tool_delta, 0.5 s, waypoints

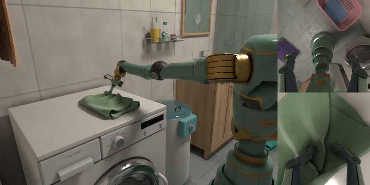R -173 321 982, -48 85 -21, -11 18 98, 24, tips 0 -18 96, 0 17 97. L 415 182 324, 0 100 0, -100 0 7, 83, tips 0 50 96, 0 -49 97. Camera 1204, -1 30 95, 100 3 0

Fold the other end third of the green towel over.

R498499502501500501499t500500500i500500499 L500500500500500500500
